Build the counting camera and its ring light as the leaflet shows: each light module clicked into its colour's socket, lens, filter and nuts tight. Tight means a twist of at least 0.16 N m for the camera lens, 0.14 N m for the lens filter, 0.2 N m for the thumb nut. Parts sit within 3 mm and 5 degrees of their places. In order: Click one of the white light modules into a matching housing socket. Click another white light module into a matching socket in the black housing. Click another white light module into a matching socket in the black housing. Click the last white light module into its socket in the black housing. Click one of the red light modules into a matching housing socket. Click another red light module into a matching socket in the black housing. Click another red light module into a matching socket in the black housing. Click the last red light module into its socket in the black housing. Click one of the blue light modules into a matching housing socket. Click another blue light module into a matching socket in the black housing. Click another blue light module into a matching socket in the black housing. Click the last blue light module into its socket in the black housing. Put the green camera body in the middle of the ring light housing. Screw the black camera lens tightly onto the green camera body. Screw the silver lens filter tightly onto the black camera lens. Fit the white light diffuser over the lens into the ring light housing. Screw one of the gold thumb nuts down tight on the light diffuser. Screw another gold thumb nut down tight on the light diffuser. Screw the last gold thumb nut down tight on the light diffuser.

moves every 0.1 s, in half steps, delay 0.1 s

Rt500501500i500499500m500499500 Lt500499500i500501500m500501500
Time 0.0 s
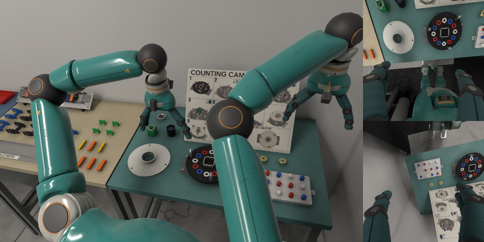C541 R577617380500600501408500539126t500425646i512574647m488574647e516587348 L475633395500600499592500460126t500575645i512426647m488426647e402589394

Rt500509500i500491500m500491500 Lt500491500i500509500m500509500
Rt500512500i500488500m500488500 Lt500488500i500512500m500512500
Rt500511499i500489499m500489499 Lt500489500i500511500m500511500
Rt500508499i500490499m500490499 Lt500492500i500511500m500511500
Rt500506500i500489500m500489500 Lt500494500i500511500m500511500
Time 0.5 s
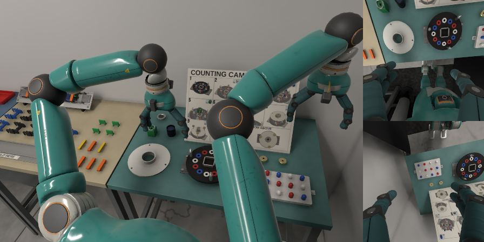C541 R577617380500600501408500539105t500438645i512560647m488560647e516587348 L475633395500600500592500460106t500562646i512439647m488439647e402589394

Rt500506500i500488500m500488500 Lt500494500i500511500m500511500
Rt500506500i500488500m500488500 Lt500494500i500511500m500511500
Rt500507500i500488500m500488500 Lt500493500i500511500m500511500
Rt500508500i500488500m500488500 Lt500492500i500511500m500511500
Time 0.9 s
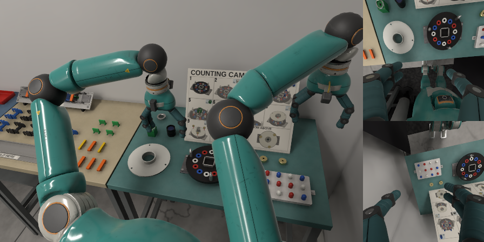C541 R577617380500600501408500539083t500446646i512546646m488546646e516587348 L475633395500600500592500460085t500555646i512453647m488453647e402589394

Rt500509500i500488500m500488500 Lt500492500i500511500m500511500
Rt500509500i500488500m500488500 Lt500491500i500505500m500505500 B501504498
Rt500509500i500488500m500488500 Lt500491500i500505500m500505500 B502509495
Rt500509500i500488500m500488500 Lt500491500 B503515492
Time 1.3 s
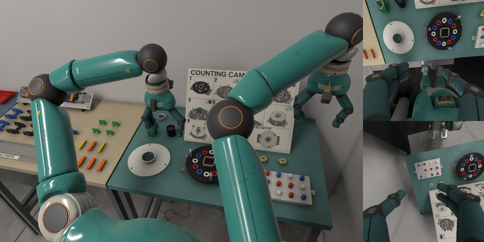C541 R577617380500600501408500539058t500456646i512532647m488532647e515587349 L475632396500600500591500460064t500544646i512463647m488463647e402589395

Rt500512500i500488500m500488500 Lt500500499 B504520489
Rt500512500i500495500m500495500 Lt500491498i500509498m500509498 B504525487
Rt500512500i500495500m500495500 Lt500499500i500501500m500501500 B505528485
Rt500512500 Lt500490499i500505499m500505499 B506531483
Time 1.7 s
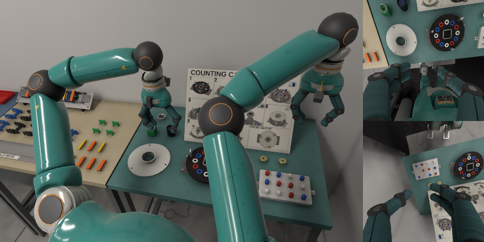C541 R572617382500600501410500543033t500470646i512520647m488520647e509587353 L471633401500600500590500457050t500536645i512470646m488470646e397589403

Rt500502499i500497499m500497499 Lt500499501i500496501m500496501 B507534482
Rt500510496i500490497m500490497 B507536481
Rt500505500i500499500m500499500 B508537480
Rt500508498i500496499m500496499 Lt500501500 B508537480
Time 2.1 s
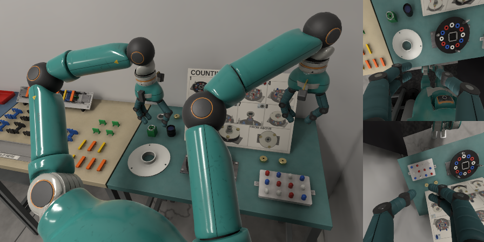C541 R565617385500600501412500547016t500480644i512514645m488514645e500587359 L465633409500600500588500452050t500534646i512467647m488467647e392589416

Rt500497502i500504502m500504502 B507536481
Rt500499501i500503501m500503501 B507534482
B506532482
B506529484
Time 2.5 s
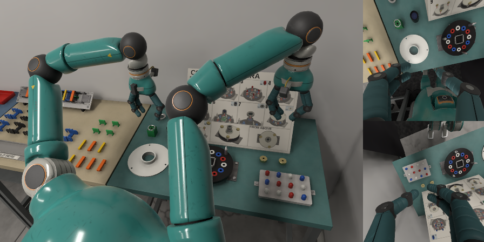C541 R558617388500600501415500552018t500481645i512516646m488516646e492587366 L459633418500600500585500447052t500535646i512466647m488466647e387589429

B505525486
B504521489
B503516491
B502511494
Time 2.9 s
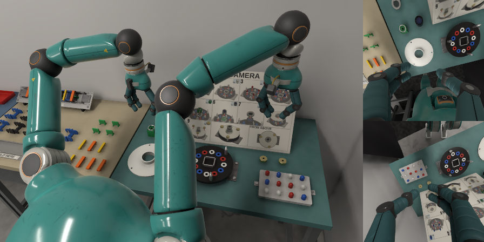C541 R553617391500600500417500556018t500482645i512517647m488517647e487587371 L456633424500600499582500443052t500535646i512466647m488466647e384589437

hold
hold
hold
hold
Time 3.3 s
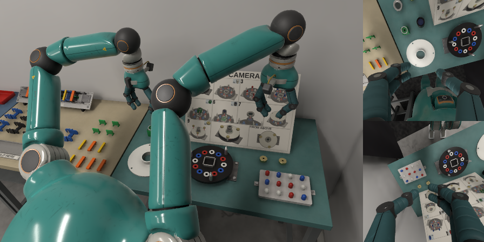C541 R552617391500600501417500556018t500482645i512517647m488517647e486587371 L455633425500600499582500443052t500535646i512466647m488466647e384589438

hold
hold
hold
R503500498
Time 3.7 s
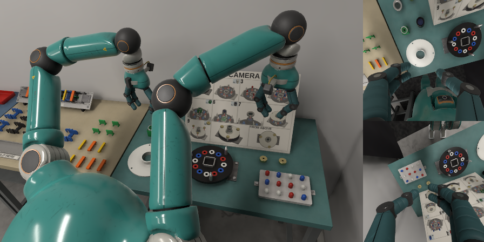C541 R552617391500600500417500556018t500482645i512517647m488517647e486587371 L455633425500600499582500443052t500535646i512466647m488466647e384589438

R508500495498498497500
R513498490495496496500
R518498487494494494500e509510506
R522498482493494493500e511514510
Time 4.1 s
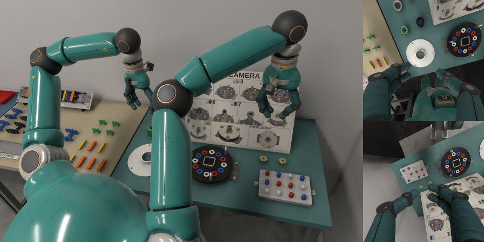C541 R554617389502600498416503555018t500482645i512517647m488517647e488588372 L455633425500600500582500443052t500535646i512466647m488466647e384589438

R525498480490492492500e514516510
R529496475488490491500e515516509
R533494470486488490500e518518510
R535492466484488489500e519522512
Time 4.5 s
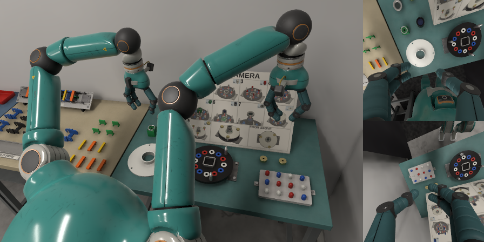C541 R560616384509599491413512548018t500482645i512517647m488517647e491591374 L455633425500600500582500443052t500535646i512466647m488466647e384589438

R536490463481486488500e522524512
R537488461476484489500e522526512
R537484458474482488500e525530513
R535480457469482489500e525532513
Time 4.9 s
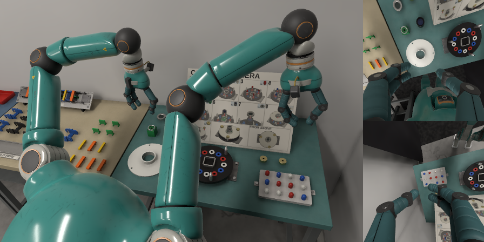C541 R569614376519596478410526536018t500482645i512517647m488517647e496597376 L455633425500600500582500443052t500535646i512466647m488466647e384589438

R532478457466482491500e527538514
R529472456462480493500e526538512
R525468456456480494500e529542513
R520464460453480496500e529548513
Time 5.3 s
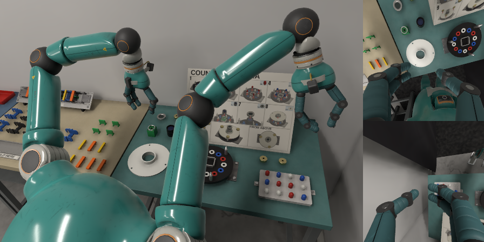C541 R576608366530586458409539514018t500482645i512517647m488517647e501605379 L455633425500600500582500443052t500535646i512466647m488466647e384590438

R515462467448480500500e531552511
R508458471444482502500e532554510
R502456480440484507500e530560507
R493452488437486509500e528556506 Le500500500
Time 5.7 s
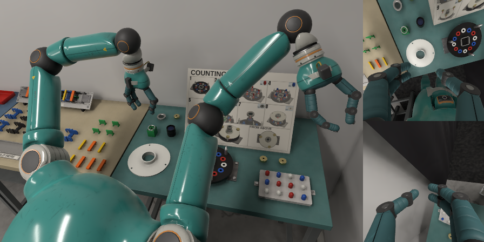C541 R578599358538564433409539485018t500482645i512517647m488517647e508616381 L455632425500600500582500443052t500535646i512466647m488466647e384589438

R486454500435488512500e528564504
R479454511432492516500e526566500
R473462524427498519500e525572499
R470468535419504522500e527582495
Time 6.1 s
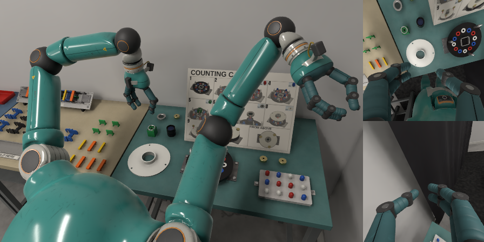C541 R575588358540529413408516464018t500482645i512517647m488517647e513630381 L455632425500600500582500443052t500535646i512466647m488466647e384589438

R476480545412508524500e529598489
R488494550411512523500e526610481
R498508550412516522500e522616475
R499514555413520519500e518616465
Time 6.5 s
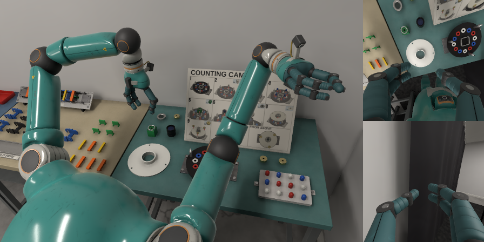C541 R571584368533476409407479471018t500482645i512517647m488517647e519653378 L455633425500600499582500443052t500535646i512466647m488466647e384590438

R486512556414526506500e524612452
R443486540427532466500e548592437
R391456511447526415500e575550432
R360448491463510384500e591506434
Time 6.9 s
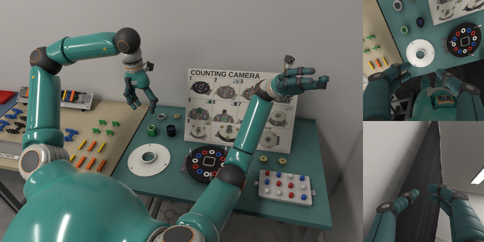C541 R562581378509427432402483505018t500482645i512517647m488517647e528671366 L455633425500600499582500443052t500535646i512466647m488466647e384590438

R354466489467496375500e590478437
R359498501459492377500e585468435
R371528512448494382500e580464431
R389558522436498387500e575460427
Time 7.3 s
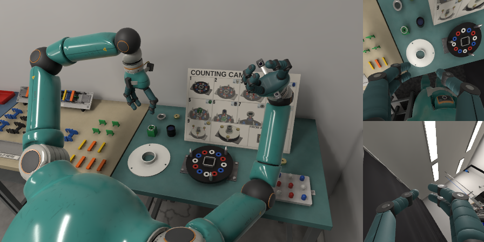C541 R530577378444433452425566496018t500482645i512517647m488517647e546666353 L455632425500600499582500443052t500535646i512466647m488466647e384589438

R408582529427504390500e567454425
R422604537421512396500e560446427
R436620545426520400500
R452624548440526408500
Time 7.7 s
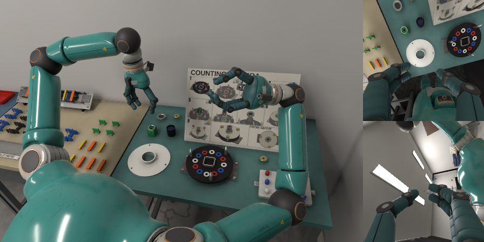C541 R509598386405477481488588453018t500482645i512517647m488517647e558656338 L455633425500600499582500443052t500535646i512466647m488466647e384590438

R473614547458528418500e527426464
R493608542471526424500e520424471
R517602534477526429500e515428472
R536596524480526434500e512436474
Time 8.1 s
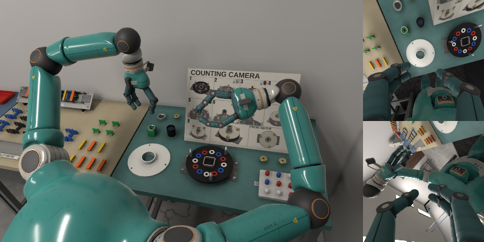C541 R504624397405532499523566429018t500482645i512517647m488517647e563641332 L455632425500600500582500443052t500535646i512466647m488466647e384589438

R554590516482526438500e510442470
R568582507483524442500e507446470
R577572499485524446500e505452471
R583564493484524448500e504456472
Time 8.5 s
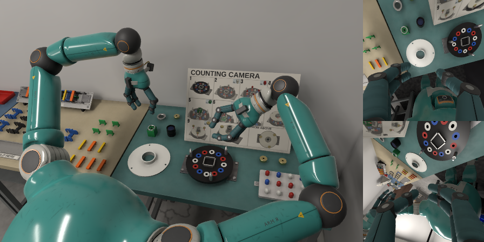C541 R517644400429570508533543416018t500482645i512517647m488517647e565630325 L455632425500600500582500443052t500535646i512466647m488466647e384590438

R588556485485524453500e503462470
R589544480487522456500e500462467
R587540474488520458500e500468467
R584534471488518462500e500474469
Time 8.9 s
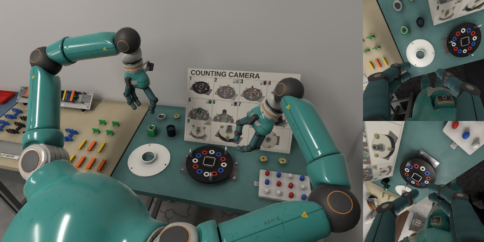C541 R537656397458590509529523407018t500482645i512517647m488517647e565623318 L455632425500600500582500443052t500535646i512466647m488466647e384589438

R578526470489518467500e499478472
R573518469489516471500e499480475
R565516469491514475500e499482475
R559512470492512476500e498482478
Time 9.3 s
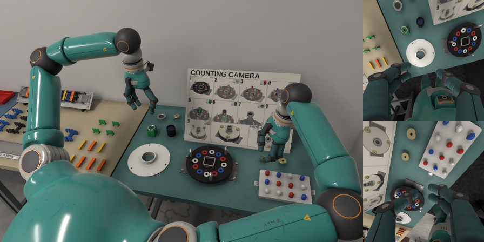C541 R554662390481598505521509403018t500482645i512517647m488517647e565618313 L455633425500600500582500443052t500535646i512466647m488466647e384589438

R551510473493510481500e498486478
R543508475494510483500e498490482
R536506478494508487500e499494487
R527504483496506490500e500498493
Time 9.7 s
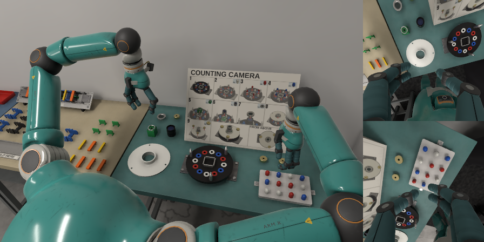C541 R565664385495600502514503401018t500482645i512517647m488517647e564616309 L455633425500600499582500443052t500535646i512466647m488466647e384590438

R519502488497504492500e500496496
R512502493
R505500497499502498500
hold
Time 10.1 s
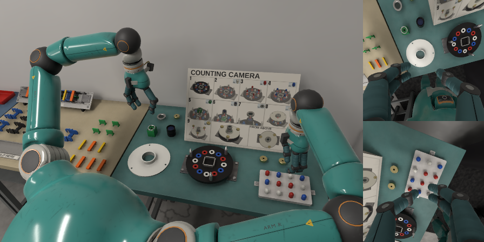C541 R569664382500600500512500401018t500482645i512517647m488517647e564616308 L455633425500600499582500443052t500535646i512466647m488466647e384589438

hold
R488506496500496500500
R474516493500494500500
R458526486500490500500
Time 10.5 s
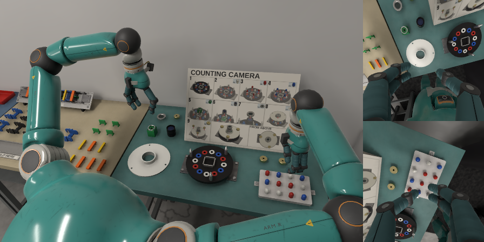C541 R567665382500600500513500401018t500482645i512517647m488517647e565616307 L455633425500600499582500443052t500535646i512466647m488466647e384589438

R446534482500484500500
R442540482500482500500
R447544483500482500500
R468544490500488500500
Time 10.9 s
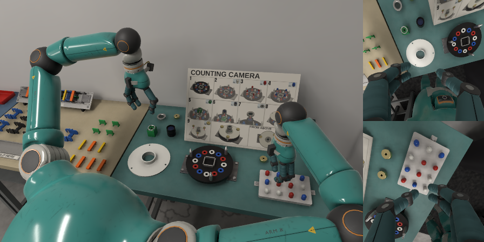C541 R556673378500600500524500403018t500482645i512517647m488517647e565617303 L455633425500600499582500443052t500535646i512466647m488466647e384589438

R489536497
R500520500
hold
R500500500
